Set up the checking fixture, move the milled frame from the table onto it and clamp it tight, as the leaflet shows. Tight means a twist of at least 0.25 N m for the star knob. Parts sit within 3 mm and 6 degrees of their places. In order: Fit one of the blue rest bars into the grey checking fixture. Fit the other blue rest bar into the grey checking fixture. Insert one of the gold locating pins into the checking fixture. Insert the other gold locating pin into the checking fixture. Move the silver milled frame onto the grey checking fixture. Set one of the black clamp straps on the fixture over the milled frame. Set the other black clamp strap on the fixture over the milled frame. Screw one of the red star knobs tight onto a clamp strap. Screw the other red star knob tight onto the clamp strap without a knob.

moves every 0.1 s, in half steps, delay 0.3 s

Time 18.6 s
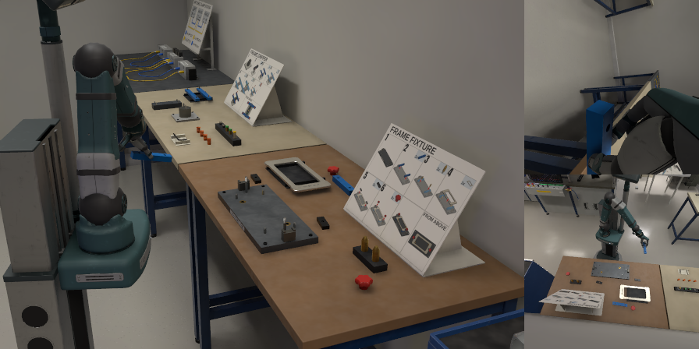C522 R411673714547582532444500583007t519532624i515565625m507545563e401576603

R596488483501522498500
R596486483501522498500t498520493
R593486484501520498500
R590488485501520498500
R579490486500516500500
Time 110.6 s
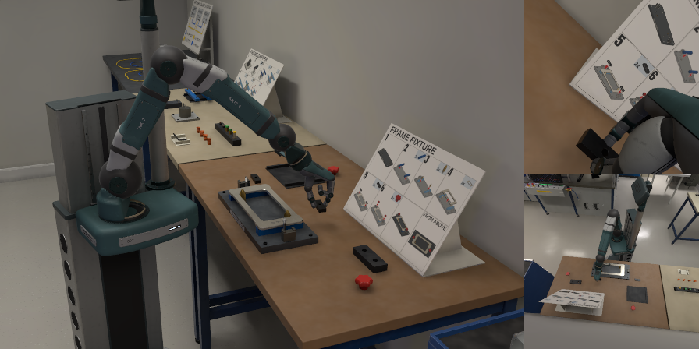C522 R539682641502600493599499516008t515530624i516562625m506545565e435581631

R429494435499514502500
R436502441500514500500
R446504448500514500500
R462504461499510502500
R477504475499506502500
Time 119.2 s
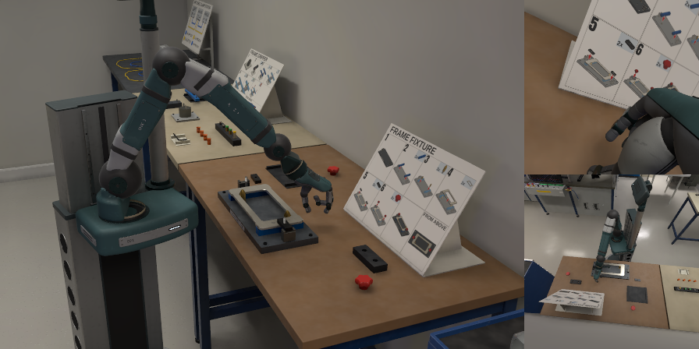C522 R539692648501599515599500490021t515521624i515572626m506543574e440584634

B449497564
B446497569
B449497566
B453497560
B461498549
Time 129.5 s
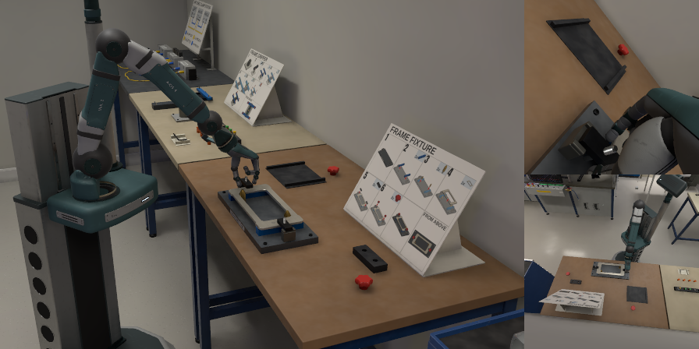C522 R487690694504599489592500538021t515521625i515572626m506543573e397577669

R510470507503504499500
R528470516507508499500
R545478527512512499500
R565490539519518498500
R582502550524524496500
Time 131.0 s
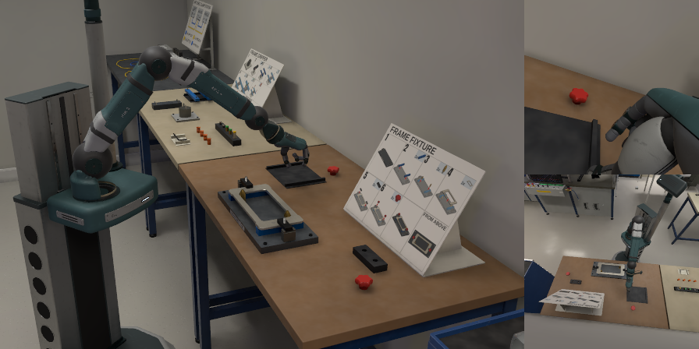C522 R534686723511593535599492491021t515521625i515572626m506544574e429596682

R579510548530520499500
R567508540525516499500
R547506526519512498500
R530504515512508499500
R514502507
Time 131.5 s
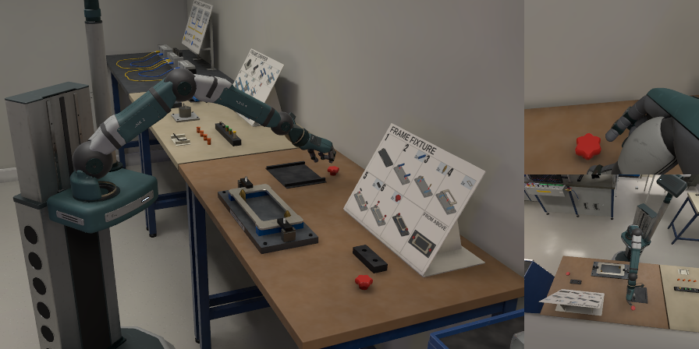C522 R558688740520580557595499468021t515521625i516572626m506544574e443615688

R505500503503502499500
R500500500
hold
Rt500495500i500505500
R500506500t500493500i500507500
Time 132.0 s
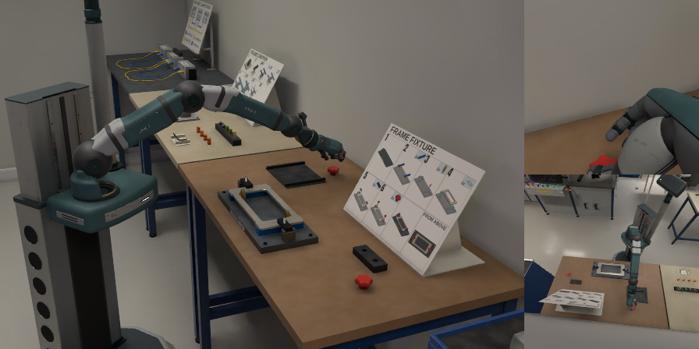C522 R562689742522576561594500465021t515521625i516572626m506544574e445619690

R501516498498498499500
R501526498497498501500
R500532500
R500532500
R498530499
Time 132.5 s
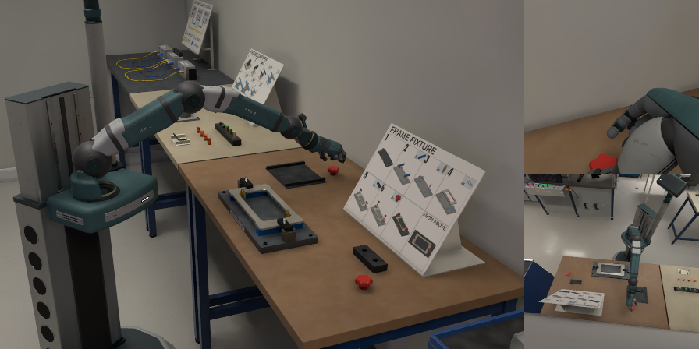C522 R563691742522577560594500465031t515515625i516579626m506544574e446621690

R499520497
R500512500
hold
hold
hold
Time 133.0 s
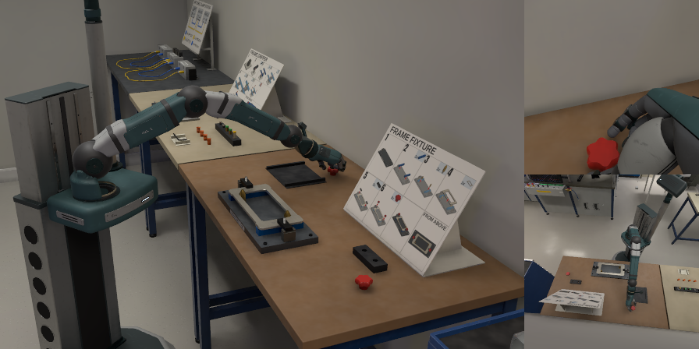C522 R562699742522577560594500465031t515515625i515579626m506544574e448624690

hold
hold
R498498499
hold
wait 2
Rt500507500i499495500
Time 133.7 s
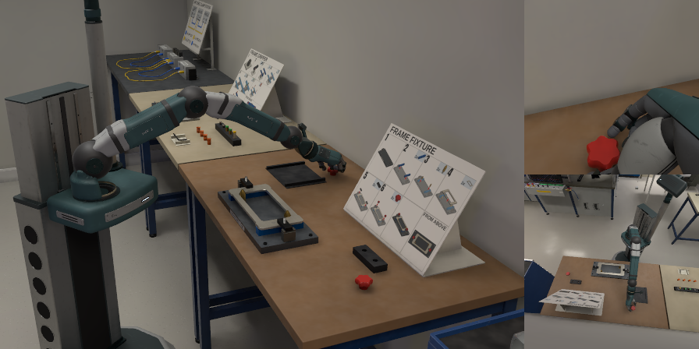C522 R562699742522577560594500465031t515515625i515579626m506544574e447624690

hold
Rt500507500i500494500
Rt500505500i500494500
Rt500505500i500494500
Rt500505500i500494500
Rt500501499i500497499
Rt501508498i501491498m500500499
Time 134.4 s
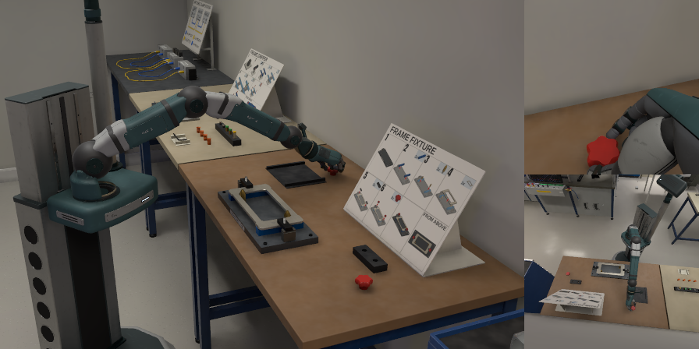C522 R562699742522577560594500465019t515524625i515571626m506544574e447624690

Rt501515496i502484496m500500497
Rt502519495i503481495
R500496500m500500497
R500490500t502519495i502482495m500500497
R495480497t501513497i501487497m500500497
R488470492t501508498i500492498m500500497
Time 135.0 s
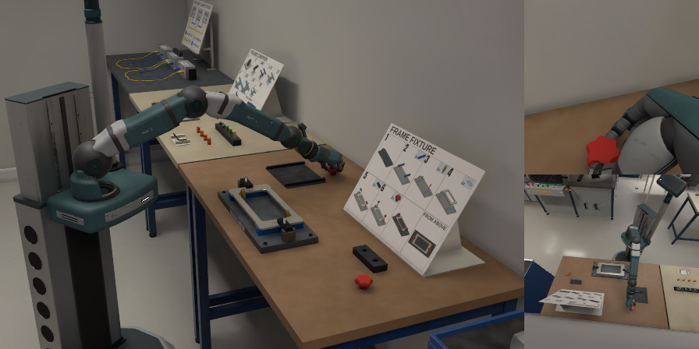C522 R562699742522577560594500465016t515525624i516569625m506544571e447624690

R475464483m500500497
R458464472m500500497
R439468461500502500500t501510498i501490498m500500497
R421474452t501511498m500500497
R412476444499504502500t501513497i502488497m500501498
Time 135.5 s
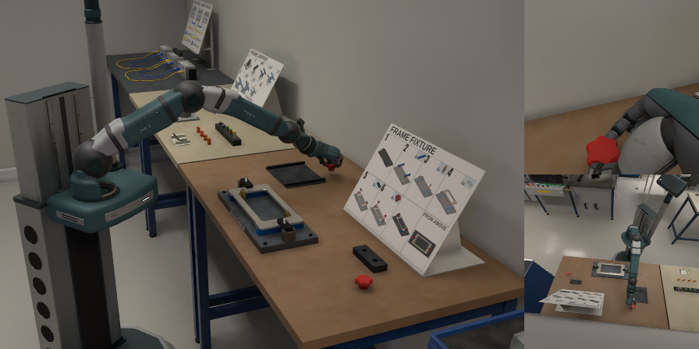C522 R558692739522577560594500465017t515524624i515569625m506544567e443614688

R410478443499504502500t501514497i502486497
R410478443499504502500t501516496i502484496
R409480445499504502500t501518496i502482495
R410480443499506502500
R408478443499506502500t502518495i503481495
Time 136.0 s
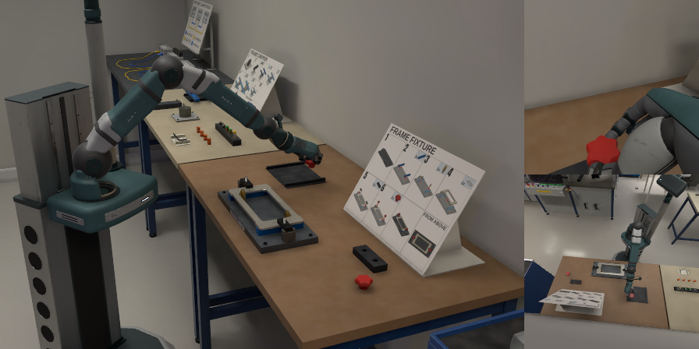C522 R534684724525577559592499462017t515525624i515569625m506545563e426593680

R407478444499506502500
R410480443499506502500
R412480444499506502500
R410480443499508502500
R415480446500508500500
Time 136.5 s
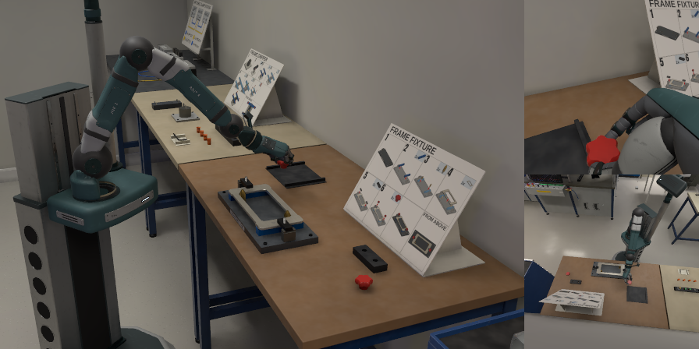C522 R512679710528577558590500457017t515525624i516569626m506545563e405580672

R425482453499506502500
R442486464499506502500
R461492476
R480496486499502502500
R494498495t502515496i501484495m500500499
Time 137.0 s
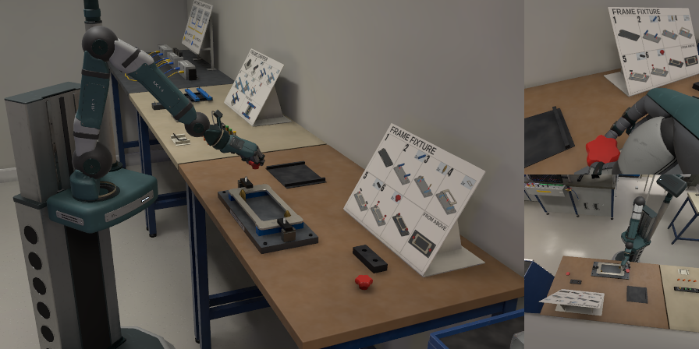C522 R489674695532577556587500451017t515525624i516569626m506545563e383575665

Rt501510498i500490497
Rt501508498i500492498
hold
R501502498
R501506498497498501500
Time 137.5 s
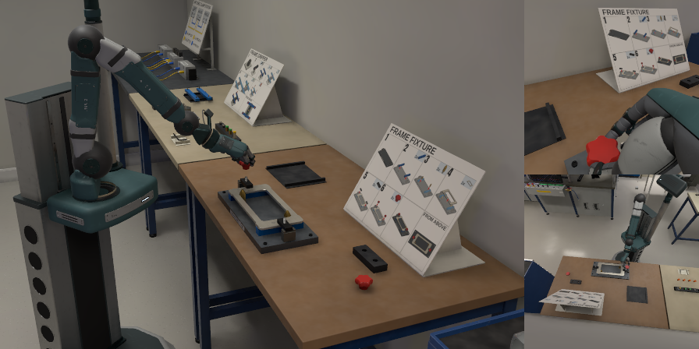C522 R486673693532577555587500450017t515525624i515569625m506545562e380575665

R501514498495496502500
R501522498493496501500
R501526498496496500500
R500528500497498501500
R500524500
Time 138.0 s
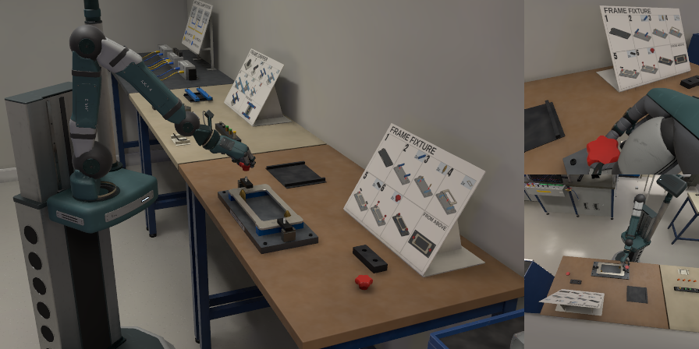C522 R486676693530579553588499452017t515524624i515570625m506545562e383575665

R500520500
R498516499
R498510499
R500506500
Rt500509498i501490498
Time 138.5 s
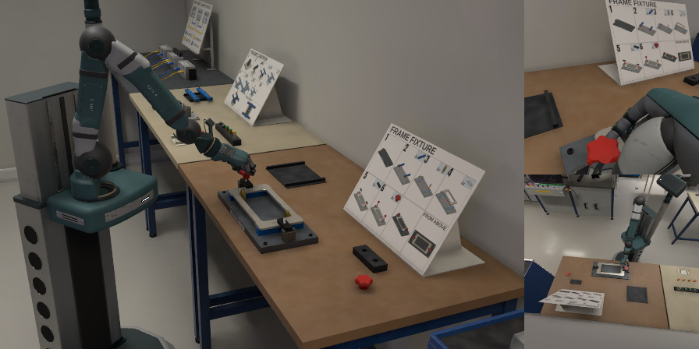C522 R486682693529580552588499453017t515524624i515570625m506545562e388575666

Rt500511498i502488498
Rt500513497i502486497
Rt500515496i502485496
R496500500494494504500t500508498i501492498
R488496501481486511500t500499500i500501500
R486494502472476515500t500497500i500502500
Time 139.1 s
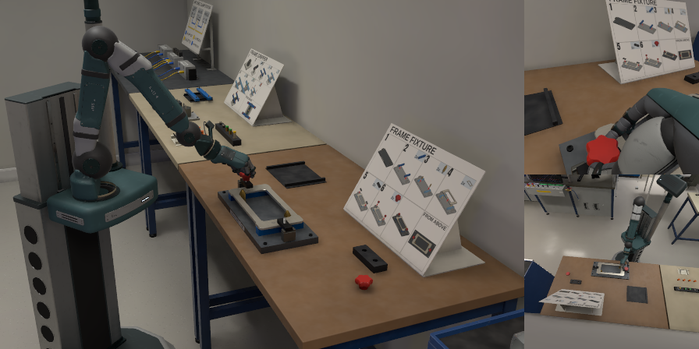C522 R486683693529580552588499453017t516525624i515569625m506545562e389576666

R486494502469470513500t499494500i500504500
R486496497467468512500t499489500i500508499m500499503
R483496489466466510500t499485500i500513499m500499507
R472496484467464508500i501512499m500498507
R462496483466462505500t500492500m500499507
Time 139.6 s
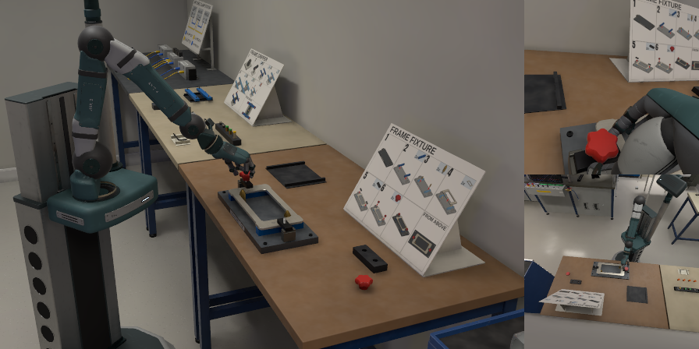C522 R483683692510593536596500473027t516520624i515579626m506544563e385575666

R457498492466456501500m500500505
R460500509465450498500i500496501m500501504
R473500527474454498500i501494501
R494500548487470498500i504494501
R517502555497484501500i504498501
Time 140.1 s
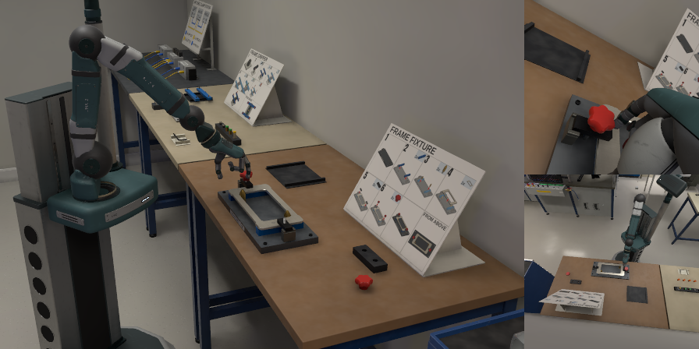C522 R474682688500600509600499508046t515507624i513595624m506543572e378574664

R537502543500492500500i503504501
R544502520502498501500i501507500
R543502495502506501500i500509500
R530500471502512501500i499509499
R508500453500514500500i499507500
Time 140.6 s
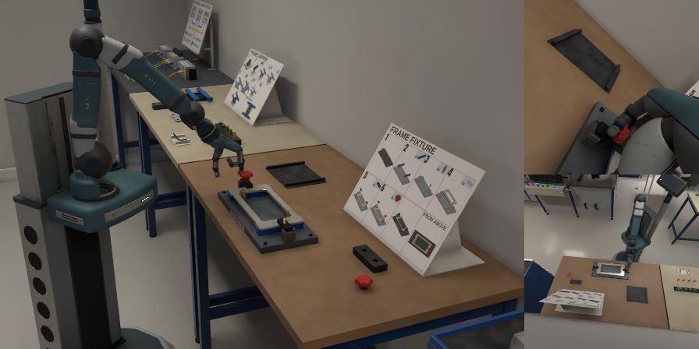C522 R477683696500600499596500527040t515507624i518581626m506544574e384575666

R485500450501512498500i498501500
R466500461501508498500i498494501
R457500483i498488501
R457500510500496500500i499484501
R470500534499490502500i501483501
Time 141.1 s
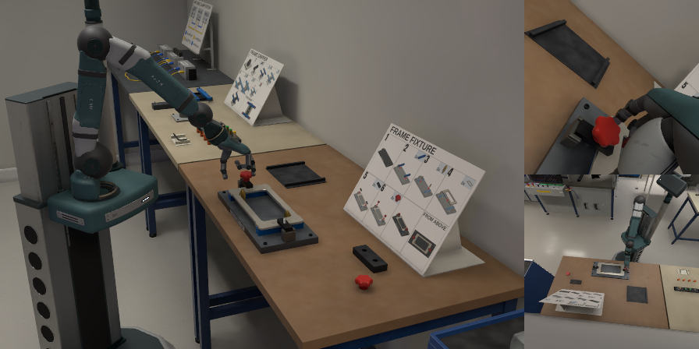C522 R479683688500600500598500520050t515507624i517600624m506544574e382575665

R492502552499486502500i503489501
R517502551500488500500i503494501
R535502538i502499501
R540500518i501504500
R539500493500506500500i500508500
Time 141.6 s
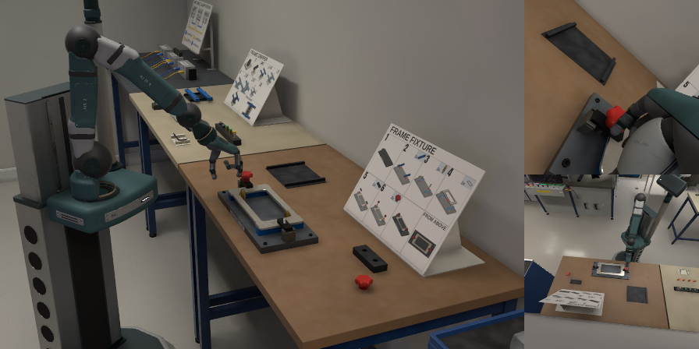C522 R473683694500600500596500526039t515507624i515578625m506544574e380575665

R529500470500510500500i499511500
R512500450500514500500i498513500
R488502443500514500500i497505500
R465502453500510500500i497497500
R454500479500504500500i497490501
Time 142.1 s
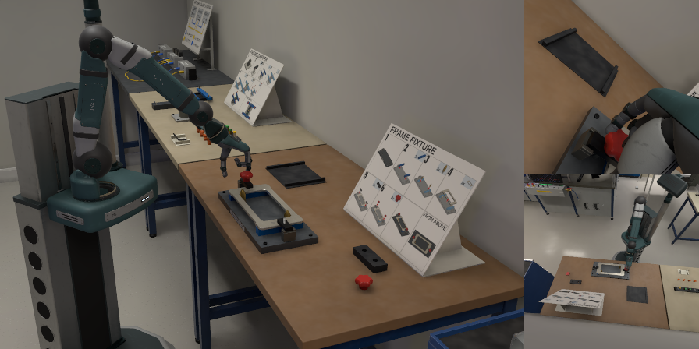C522 R481683694500600499597500524044t515507624i520589625m506544574e386575666

R454500506500496500500i498485502
R467502530500490500500i501483502
R488502550500486500500i503487501
R515502555499486502500
R534502539i502500500
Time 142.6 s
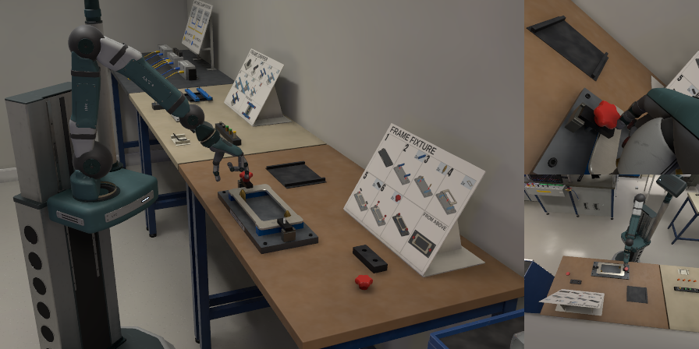C522 R473683687500600500598500520044t515507624i512589625m506544574e378574664

R541502516502500501500i502504500
R540502491500506500500i501508500
R529500470500510500500i499512500
R510502449500514500500i498513500
R487502442500514500500i497505500
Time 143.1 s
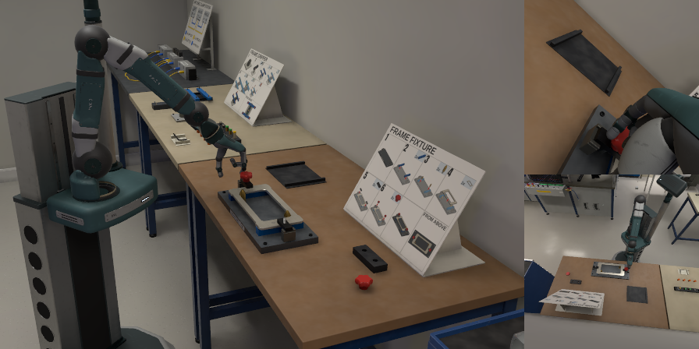C522 R479683696500600500597500526037t515507624i519576625m506544574e386575667

R464500455500510500500i497496501
R454500479500502500500i497490501
R455502504500496500500i499485502
R468502529500490500500i502484502
R488502550499486502500i503488501
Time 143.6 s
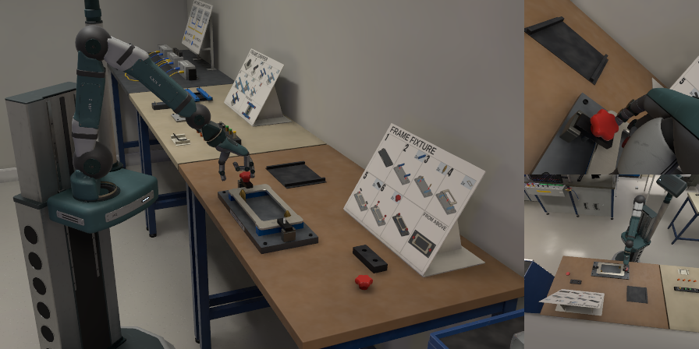C522 R477683687500600500598500518049t515507624i514600624m506544574e381575665

R514502552499488502500i503494500
R534502539500492500500i502499500
R540502518500498500500i502504500
R541502494500506500500i501508500
R529500470500510500500i499511500
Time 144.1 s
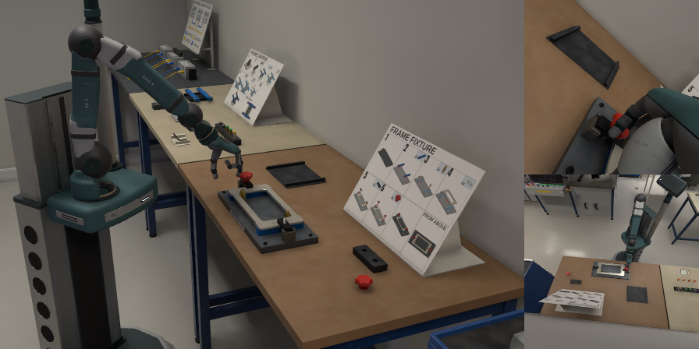C522 R475683696500600500596500527038t515507624i516576625m506544574e383575666

R510500449500514500500i498512500
R488502445500514500500i497505500
R465500453500510500500i497497501
R464500464500508500500i497491501
R480500468500508500500i498485502
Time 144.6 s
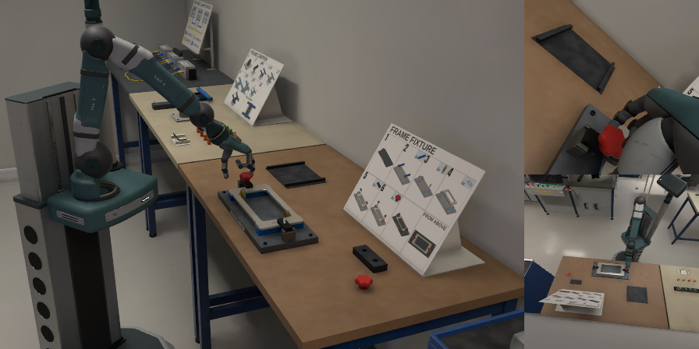C522 R480684690500600500598500520048t515507624i518597624m506544574e386575666

R511502479i499485501
R549500500
R553502511i501499500
R528502507500498500500i501502500
Ri501503500
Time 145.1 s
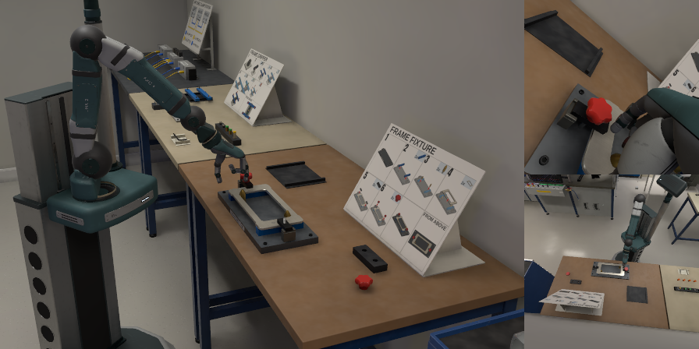C522 R481683685500600500599500515042t515507624i514584625m506544574e386575665

hold
R500500500500500500500
R504500511493486496500t500506500i500495500
R510502534478460491500
R508504547467442486500t500506500i500495500
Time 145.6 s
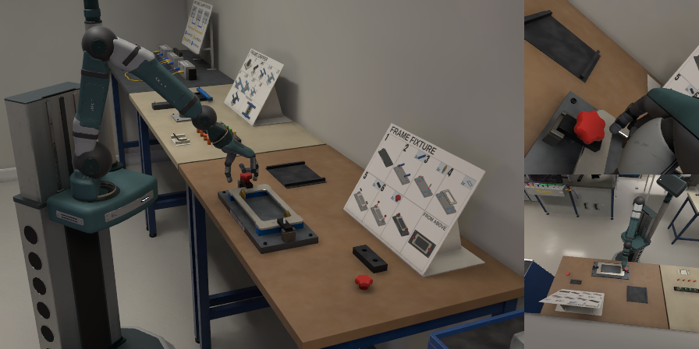C522 R484684686500600500599500516043t515507624i515586625m506544574e389576666

R500504545463438484500t500504500i500495500
R490502533464440482500t500504500i500495500
R487502521465444480500i500495500
R492502512463448479500t500504500i500495500
R498500504462452481500i500495500
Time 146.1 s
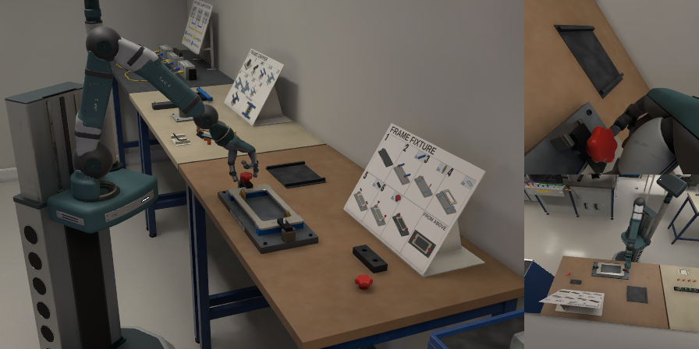C522 R486684693516596478582499557032t515514624i515579625m506544574e390576668

R503500499471464486500t500504500i500495500
R503500499486484493500t500504500i500495500
R500500500496496498500t500504500i500495500
Rt500503500i500495500
Rt500503501i500500499
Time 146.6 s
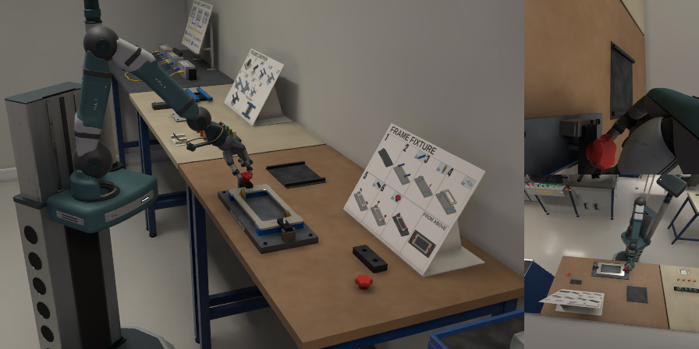C522 R486684694543582463553510584024t515519624i515572625m506544574e389576668

Rt500504500
Rt500505499i501492498
Rt501516496i502480495m500500497
Rt502526491i504470490
Rt503529490i505469489m500500497
R501498498503504504500m500500497
R501498498506510510500m500500497
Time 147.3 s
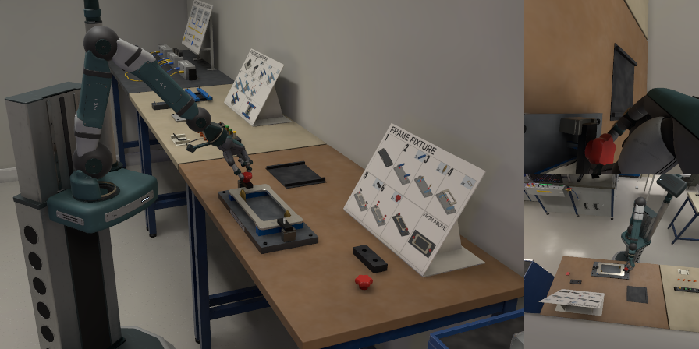C522 R486684694543582463553510584017t515524624i515568625m506544572e389576668

R504496497512520517500m500500497
R506496496517530524500m500500497
R506496496518536527500
R505496494521540526500t504529490m500500497
R505498494521542522500
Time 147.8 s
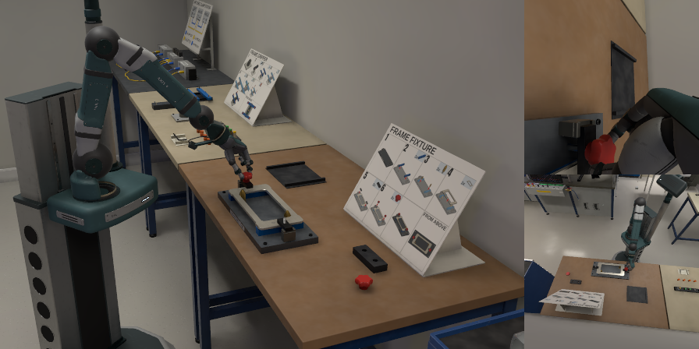C522 R487684695528589465563510577016t514524624i515567625m506544567e391576669

R505498494521542517500
R504498493521544515500m500501498
R504498491521546515500
R503498490521546513500t510530490
R501498489522544509500
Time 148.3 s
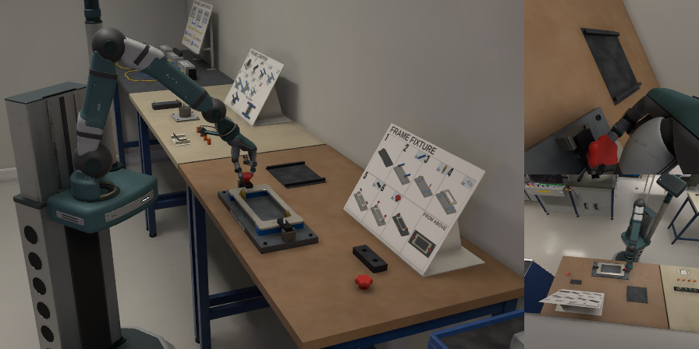C522 R487684695502597477584511554016t511524624i515567625m506544564e395577669

R501500489523546507500
R500500487523546507500t513530490
R500500487524546505500
R497500487525546504500t516530490
R496500487525546499500
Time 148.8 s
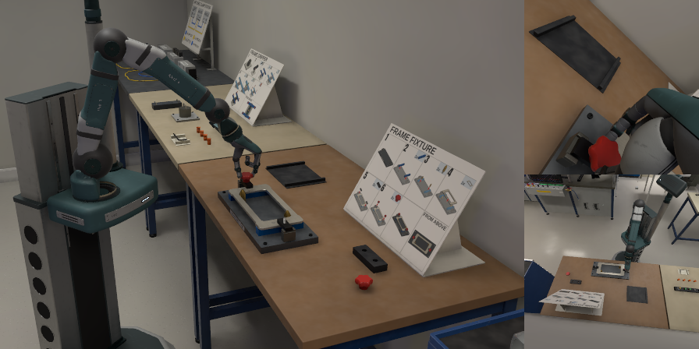C522 R487684695488599501598511517016t507524623i516567625m506545563e395577669

R496502487526544497500t519529490i503471489
R496502487524540496500
R495502488520532496500t521529490
R496502489514522498500
Rt522528490
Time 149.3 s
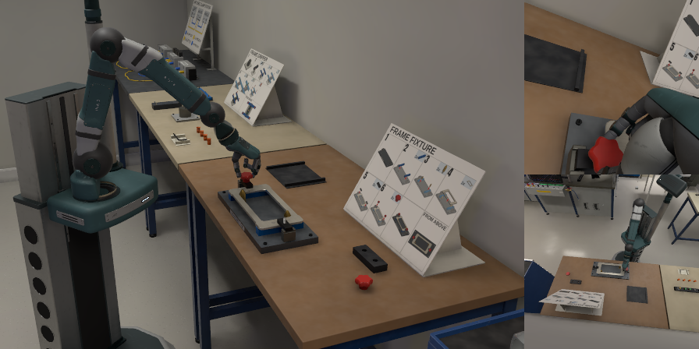C522 R487684694496595531597511478015t505526623i518568626m506545563e393576667

hold
Rt524528490i502469488
hold
Rt512514497i500483495
Rt499500500i501500500
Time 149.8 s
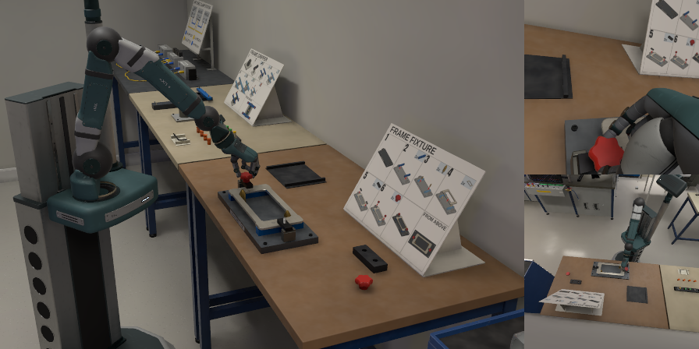C522 R487684694500593536595511471015t505527622i518569626m506545563e392576667

Rt500498500i501502500
Rt500496500i500504500
Rt503488501i499509500m500499503
Rt508486501i498511499m500499506
Rt508492501i498510499m500500507
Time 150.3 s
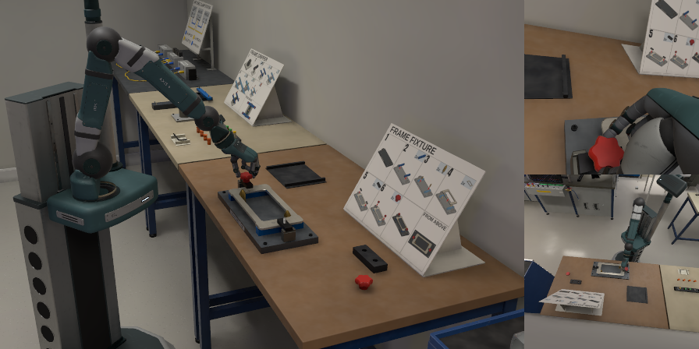C522 R487684694500593536595512470018t505525622i519572626m506545563e392576667

Rt506498501i498502499m500500506
R501496498t503501501i498498500m500500505
R500490500m500500504
R501482498t501501500i499498500
R503472495i500499500
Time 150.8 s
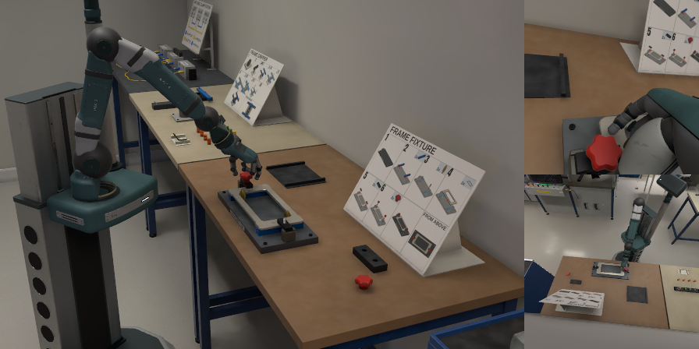C522 R487684693500593536595512470034t513513624i516582625m506544571e391576667

R507470481498502499500t501500500
R516474463498506499500
R526484444496508498500
R533494425494510499500
R539500410494512499500
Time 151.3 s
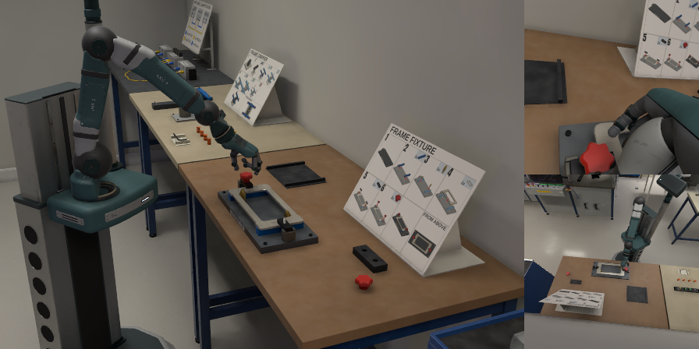C522 R488678690501593536594511468032t515515624i515580625m506544574e388575666

R542502403492512498500
R541504400491512500500
R542502398491512500500
R543500396491510500500
R543500396491510500500
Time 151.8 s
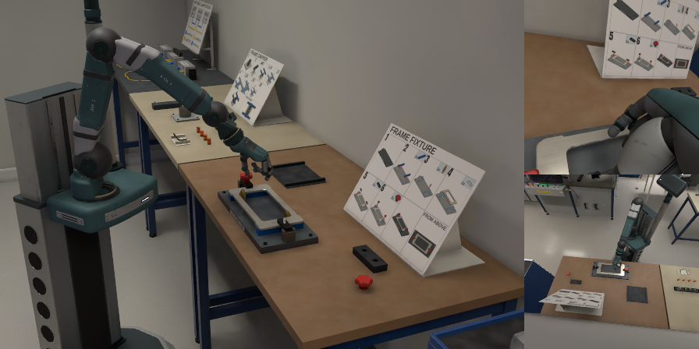C522 R499677667505595529590508457032t515514624i515580625m506544574e395577663

R540500397491508500500
R540500397491508500500
R540500397491508500500
R540500397491506500500
R540500399491506500500
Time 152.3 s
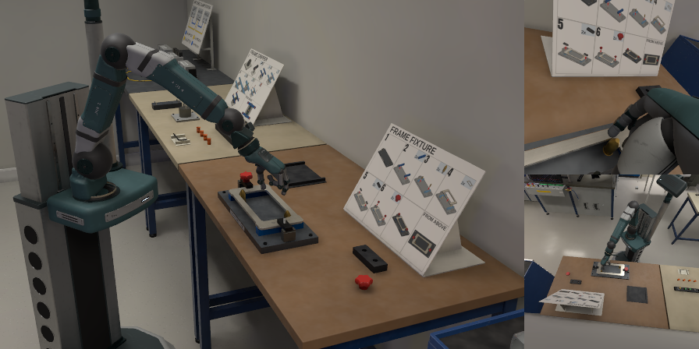C522 R511677640507597522586506449032t515514624i515580625m506544574e406581657

R540502399491504500500
R542504398491504500500
R540506399493504501500
R540510399492502503500
R539514401492502503500
